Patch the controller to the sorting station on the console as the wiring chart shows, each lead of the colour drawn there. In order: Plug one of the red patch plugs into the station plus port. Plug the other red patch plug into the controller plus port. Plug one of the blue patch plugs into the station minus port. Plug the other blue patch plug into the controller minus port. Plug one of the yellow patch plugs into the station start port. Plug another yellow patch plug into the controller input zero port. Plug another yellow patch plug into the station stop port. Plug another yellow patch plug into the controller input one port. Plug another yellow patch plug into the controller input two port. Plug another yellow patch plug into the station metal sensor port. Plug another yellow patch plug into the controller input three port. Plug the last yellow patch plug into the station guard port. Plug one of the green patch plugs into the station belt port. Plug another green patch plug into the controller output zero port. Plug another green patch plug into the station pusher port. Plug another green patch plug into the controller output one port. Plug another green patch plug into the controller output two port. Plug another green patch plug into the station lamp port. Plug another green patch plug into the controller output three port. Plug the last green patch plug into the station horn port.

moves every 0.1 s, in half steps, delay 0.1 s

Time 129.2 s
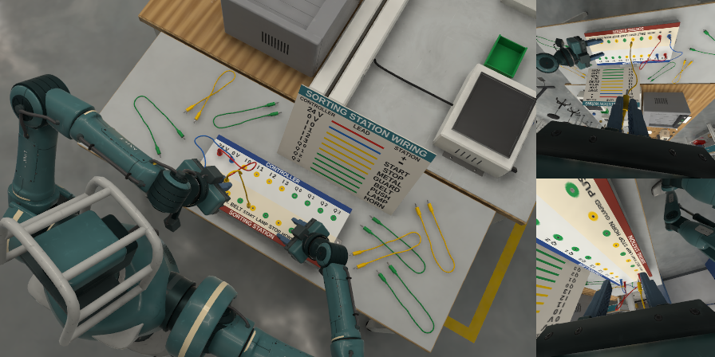C574 R515832311454577545430500429050e541769214 L479753321538587531436501577010e396705347

hold
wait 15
R494502504500500500483
R486504510
R474506518500498500500
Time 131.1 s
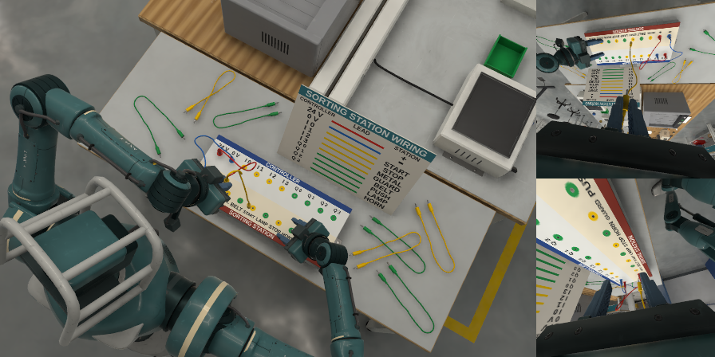C574 R514833311454577545430500429045e541770215 L479753321538587531436501577010e396705347

R466508523500496500500
R458510525500494500500
R456512526500494500500
R456512526500496500500
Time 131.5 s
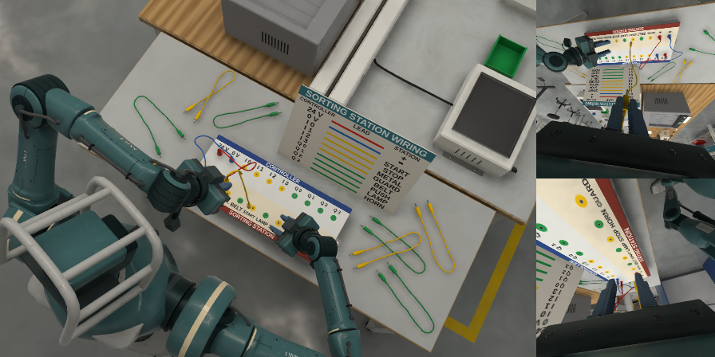C574 R508834315453577543432500427033e543776219 L479753321538587531436501577010e396705347

R458512527500496500500
R460512527500494500500
R462512526
R465510525500498500500
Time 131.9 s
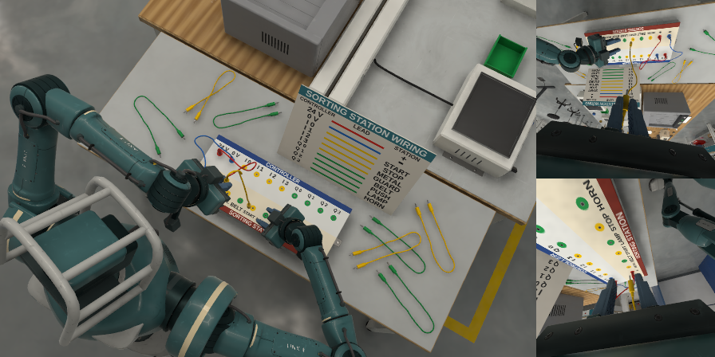C574 R498837321451577542435500424033e543784227 L479753321538587531436501577010e396705347

R467506524500498500500
R472502524
R477502521
R484502515
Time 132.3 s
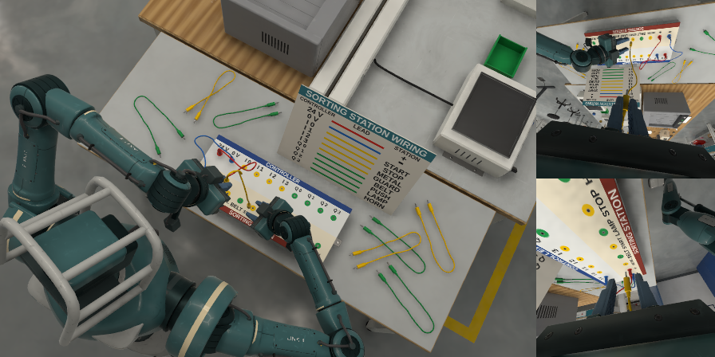C574 R490838327451577541436500423033e543792235 L479753321538587531436501577010e396705347

R489500511
hold
hold
hold
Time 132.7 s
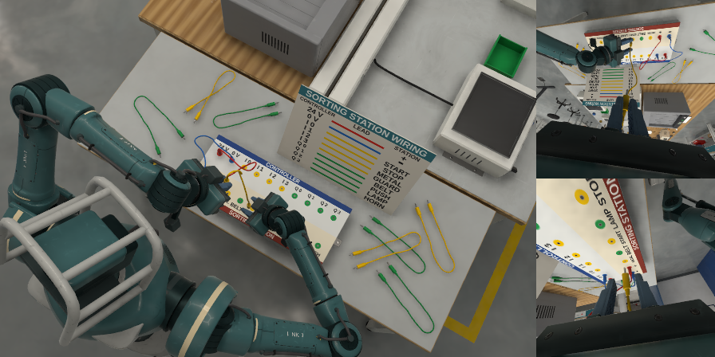C574 R488839329451577541436499423033e542793237 L479753321538587531436501577010e396705347

R500500500502500501467
hold
hold
hold
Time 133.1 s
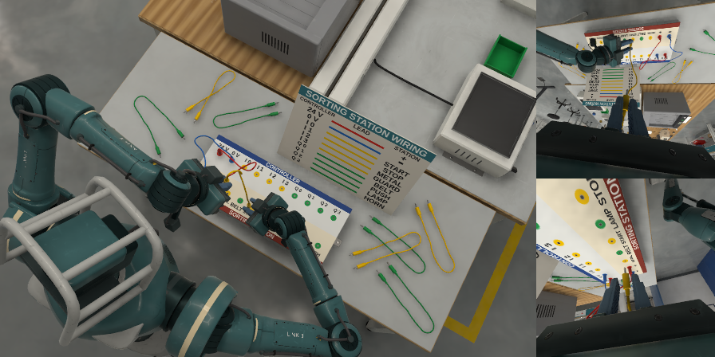C574 R488839329451577541436500423018e542793236 L479753321538587531436501577010e396705347

hold
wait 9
R503502503500498500500 L500506500
R506504507500496500500 L499514502500502500500
R512508513498494499500 L498526506500504500500
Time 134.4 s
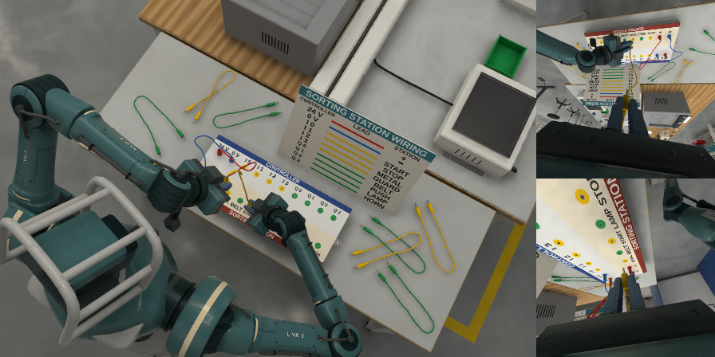C574 R489839329450577541436500423011e542793237 L479754321538587531436501577010e396705347

R517512522498490499500 L496538509500504500500
R525516531500488500500 L495554509500506500500e498512516
R531520535500486500500 L495564509500506500500e498514516
R533520536500484500500 L495570509500508500500e503518520
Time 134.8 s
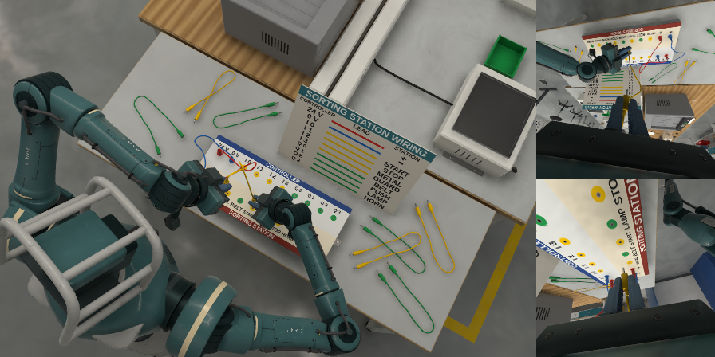C574 R492841334448577537442499419011e542796242 L478762322539587530439501579010e396708350

R533522536501484498500 L495576509500508500500
R533524538501486498500 L492578510500508500500
R528524538498486499500 L489580511500508500500
R517520539498488499500 L491578512500508500500
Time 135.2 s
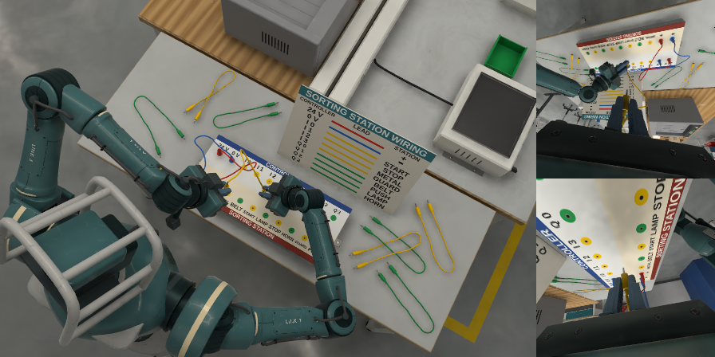C574 R499846342444577531452500412011e540800251 L477778324541587528443500582010e398712355

R507520539501492498500 L491576512500510500500e508526518
R496520539e488508543 L491572514500510500500e506526519
R485520539500498500500e486508542 L490566515500510500500e505528521
R479518539 L485562516498510499500e500530523
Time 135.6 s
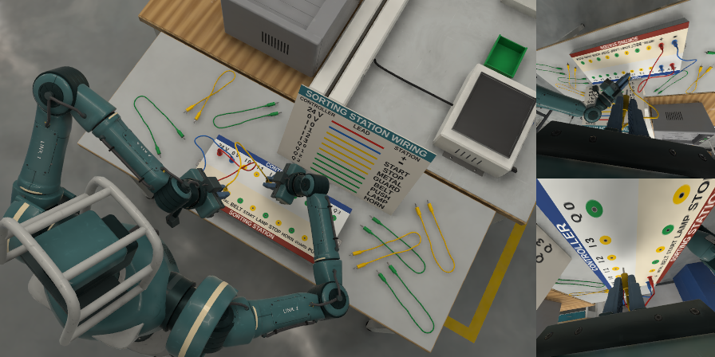C574 R501851352442577526458499409011e536803264 L474797328543587525450500587010e400720361

R476516536 L481558516500512500500
R474512529 L478550519500514500500
R474510524 L478546519500514500500
R474506522 L479544522500514500500
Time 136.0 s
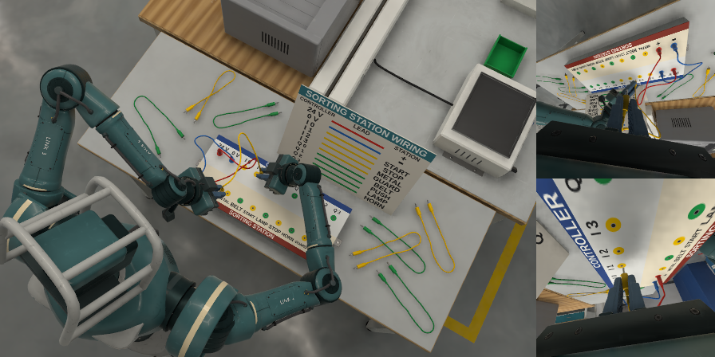C574 R496854358442577526458499409011e534805269 L471808331545587521457501590010e398725365

R476504519 L479544522500514500500
R477504517 L479544522500514500500e477526521
R475504516 L477544521500514500500e475524521
R475504514 L475542521500514500500e475526521
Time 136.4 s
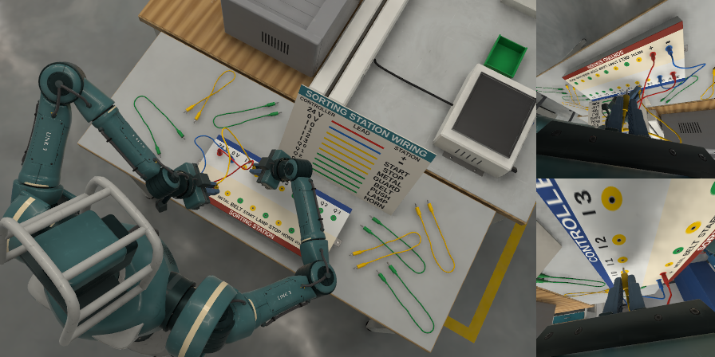C574 R490856363442577526458499409011e530807275 L465819336548587515469501595010e391733372

R477504515 L478540519500512500500
R479504511 L484532515500510500500
R484502509 L487526512500508500500
R490500505 L491516507500506500500
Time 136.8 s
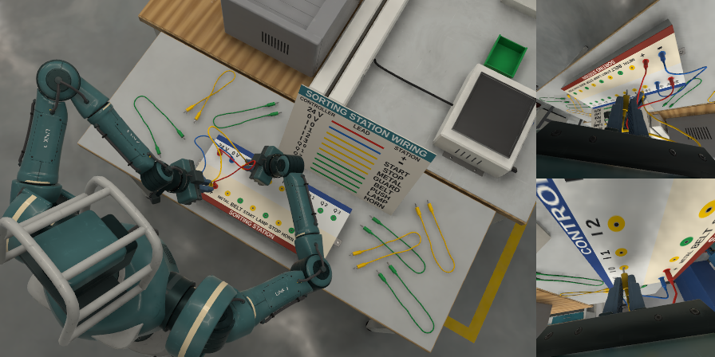C574 R485856365442577526458499409011e529807277 L461826339549587511476501597010e388737375

R494500504 L496510505500504500500
hold
R500502500
hold
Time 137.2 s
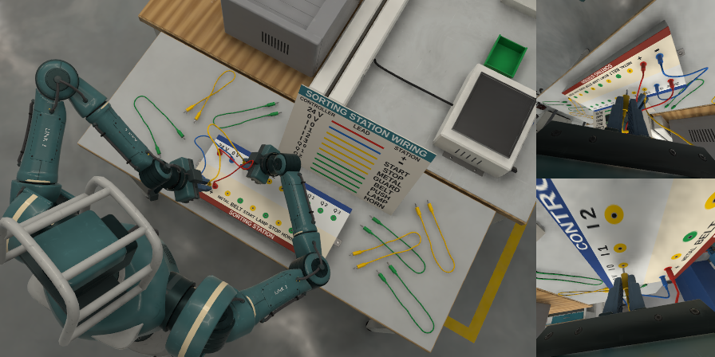C574 R484856366442577526458499409011e528807278 L460829341549587509480501598010e386739376

hold
hold
hold
R498502499
R496504500
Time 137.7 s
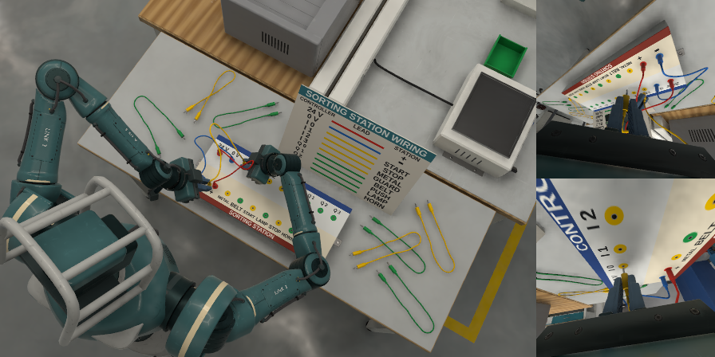C574 R484857366442577526458499409011e528807278 L460828341549587509479501598010e386739376

R496504500
R497506501501500498500
R500506500
R500508500
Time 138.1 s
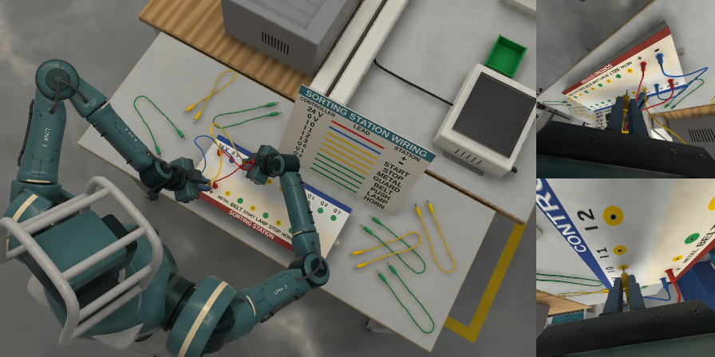C574 R483858366443578526458500409011e527808278 L460828341549587509479501598010e386739376

R500508500
R500508500
hold
hold
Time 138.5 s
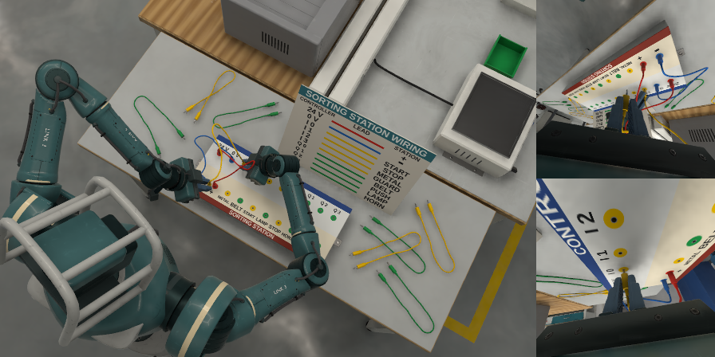C574 R483859366443577526458500409011e527808278 L460828340549587509479501598010e386739376

R500504500500500500500
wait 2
R498508499
R498512499 L500500500
R498514499
R498514499
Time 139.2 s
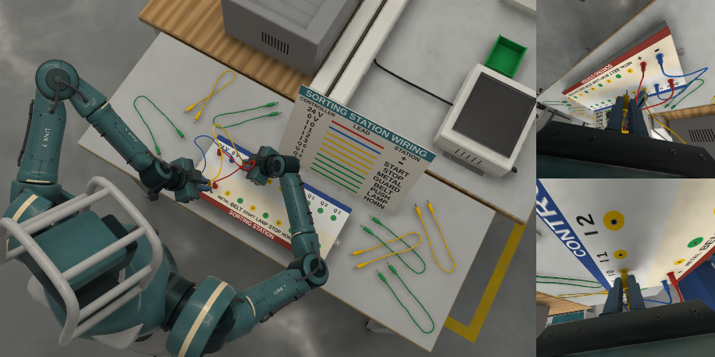C574 R483860366443577527458500409011e527809278 L460828340549587509479501598010e386739376

R498516499
R496518499
R498520499
R498520499
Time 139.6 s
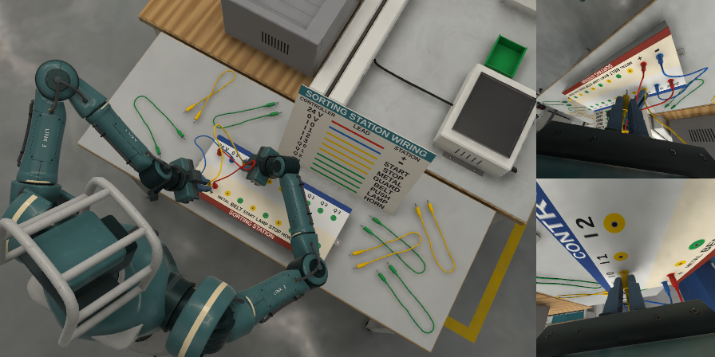C574 R483861366442577527458500409011e526809278 L460828340549587509479501598010e386739376

R498516499
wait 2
R498512499
R498506499
R498502499
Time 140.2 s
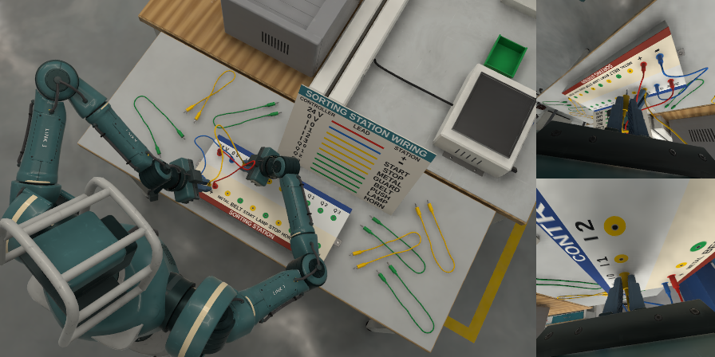C574 R483861366442577527458500409011e526810278 L460828340549587509479501598010e386739376

R498498499
hold
R498496499
hold
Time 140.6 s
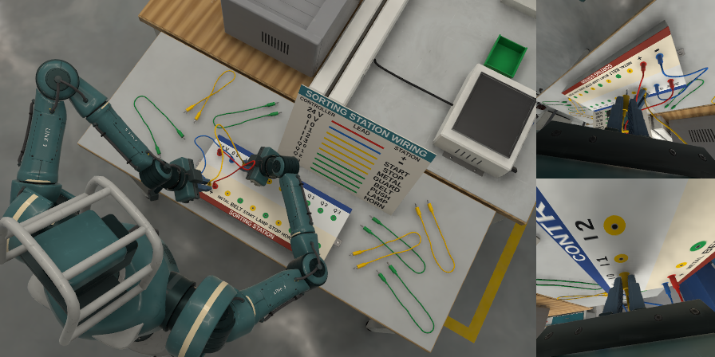C574 R483861366443578527458500409011e526809278 L460828340549587509479501598010e386739376

hold
R498498499500500500519
R498500499
hold
hold
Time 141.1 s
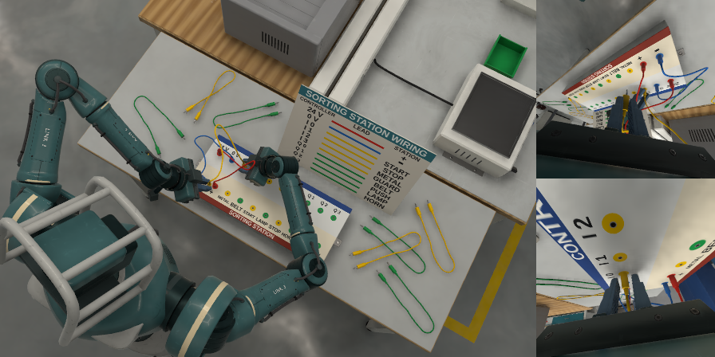C574 R483861366443578527458500409027e526809278 L460828340549587509479501598010e386739376

hold
hold
R510498495498500499500 L505502498500498500500
R521494491498500495500 L510506495501494498500
R531490486495500490500 L518510492501490496500
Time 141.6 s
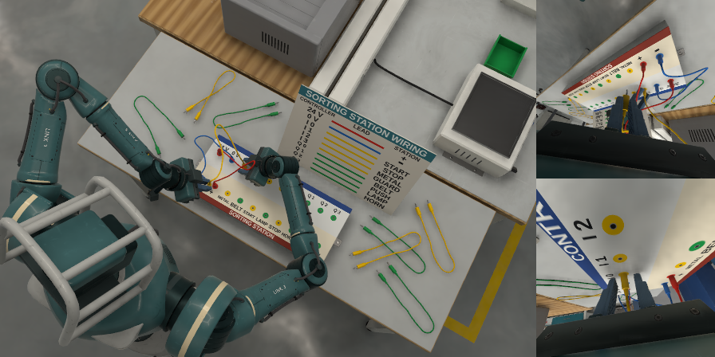C574 R484861366443578526458500409030e527809278 L460829340549587510479501598010e387739376

R538490480491500484500 L524512488501486496500
R542492480491500479500 L525516486501486496500
R542494480490500477500e521470501 L525516486501486496500
R541496481488500476500 L525516486501486496500
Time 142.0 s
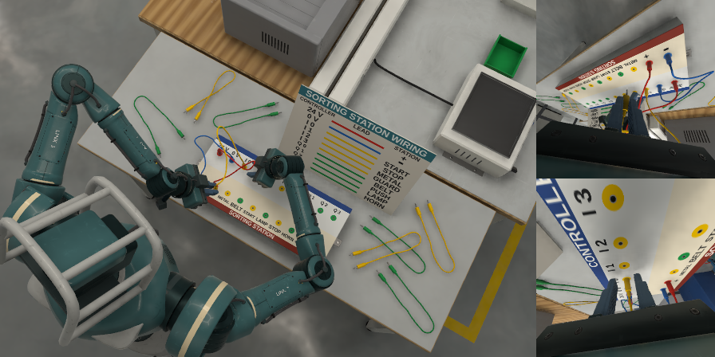C574 R491859362452585522458500409030e530805276 L465831338550585515470501595010e394745376

R539496481488500476500 L525516486501484496500e544524487
R541496481488500476500 L523516485501484496500
R541494481488500476500 L522516487502486494500
R541490483488500474500 L522516487502486494500
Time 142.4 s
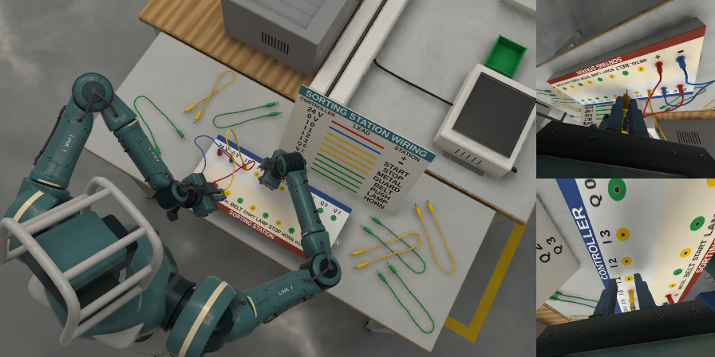C574 R500858358469594514458500409030e534800277 L470835335550584522459501591010e403751373

R541492481487500474500 L523518485501486496500
R542490480488500476500 L526520487503484497500
R543490478489500479500 L531524491504484495500
R546492475493500485500 L533526493504484495500e542528475
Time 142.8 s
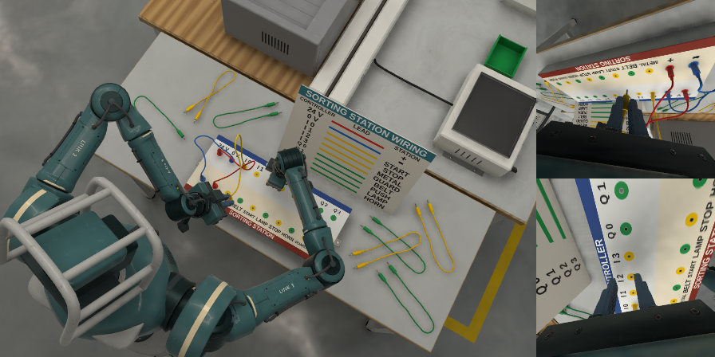C574 R510856354489599505458500409030e536795278 L477840332550581530448500585010e413760369

R550494474495500492500 L532528495504484495500
R553496473496500494500 L532528495504482495500
R555498474 L532528495504482495500
R555496474499498497500 L531526497504484495500
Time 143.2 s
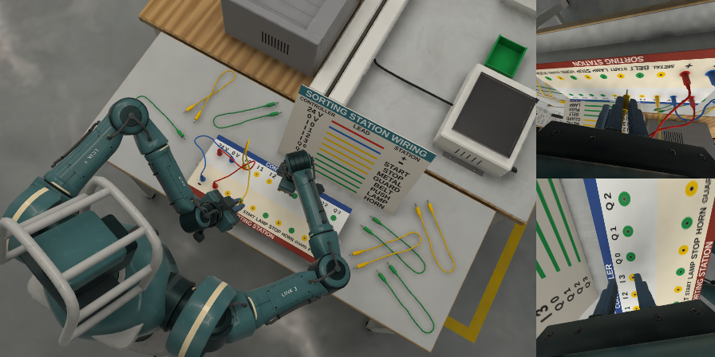C574 R520855349496600502457500409030e538792275 L483845331548579538438500579010e420765364

R557498473499500497500 L529526496503486497500e522542476
R557496474499500497500e514484475 L522524500503490497500e510544485
R554494476499500497500 L514524503e501538492
R552494475500500496500 L509524505500498500500e497532497
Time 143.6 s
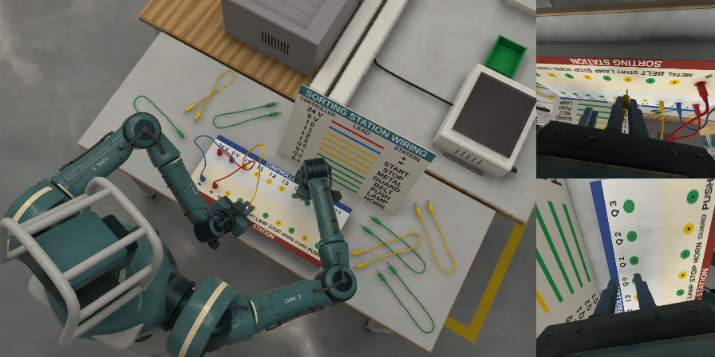C574 R534854343498600501458500409030e542789267 L489851331546576545430499572010e425776359

R550496476497500497500 L507524505e494532500
R541496481 L505516504e491528501
R528496487499500497500 L503510503e491522501
R514500490 L502506501
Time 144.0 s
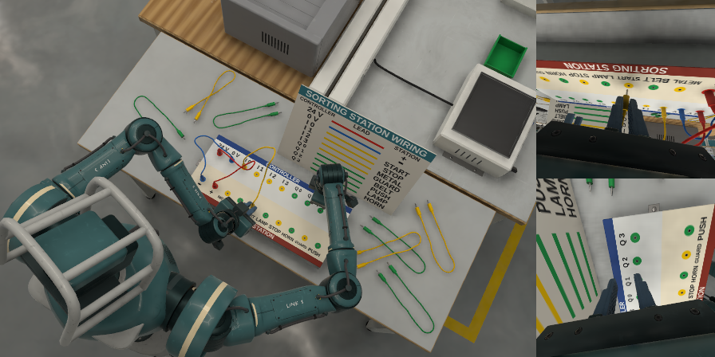C574 R544853338500600499458499409030e543787264 L491856332545577546430499571010e423782359

hold
hold
hold
hold
L497504503
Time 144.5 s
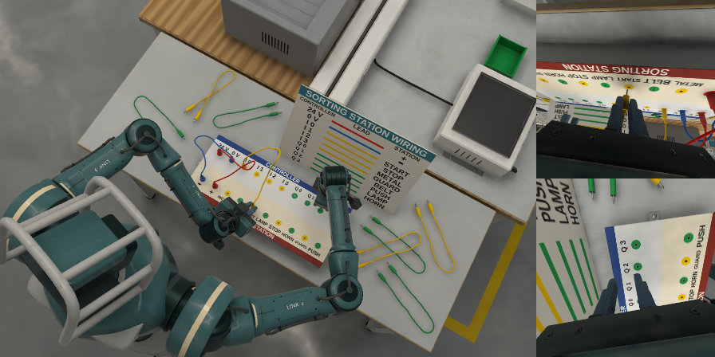C574 R545853337501600499458500409030e543787263 L491856332545577546430499571010e423782359

L496506505
L497508503
L498508499
L501508498
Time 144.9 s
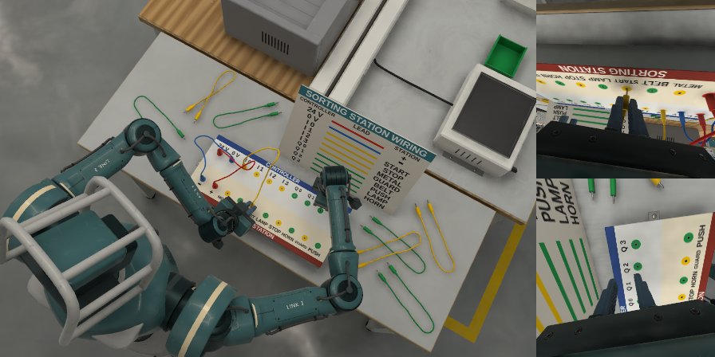C574 R545853337501600499458500409030e543787263 L490857332545577546430499571010e422783359

L501508498
L500510500
L499510502
hold
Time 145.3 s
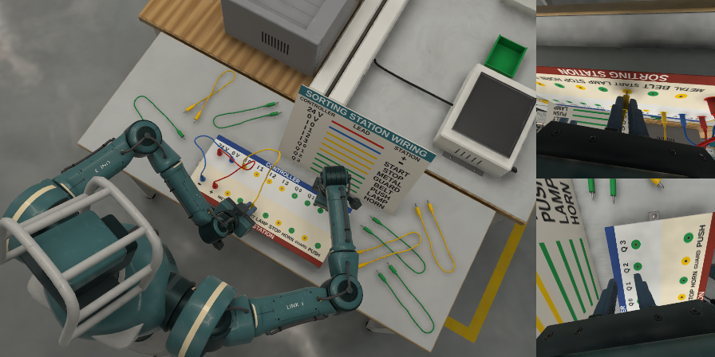C574 R545853337501600499458500409030e543787263 L491859332546576546430499571010e423784359

hold
hold
L499506502
L499510502
L499512502
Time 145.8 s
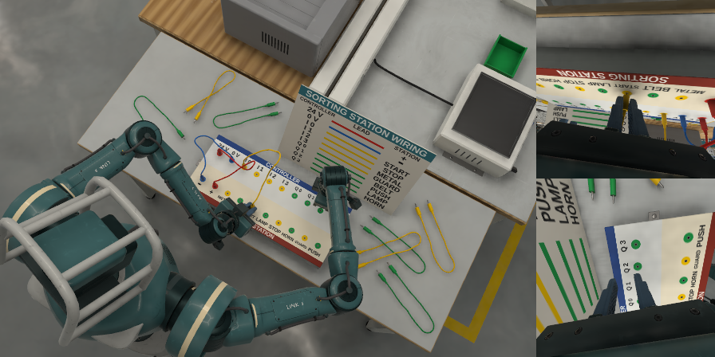C574 R545853337501600499458500409030e543787263 L491859332546576546430499571010e423785359

L499514502
L499516502
L499518502
L499518502
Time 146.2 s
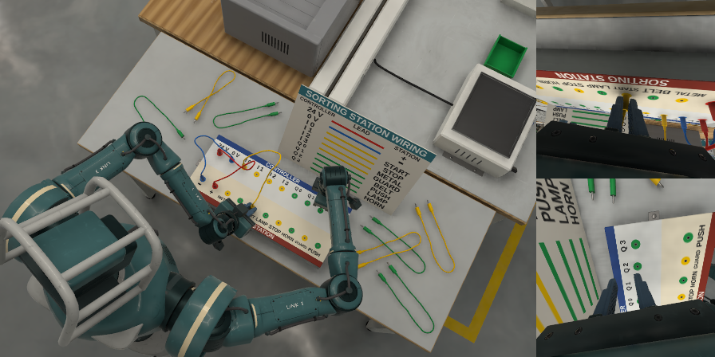C574 R545853337501600499458500409030e543787263 L491861332546576546430499571010e423786358

L499518502e496518499
Le494518498
hold
hold
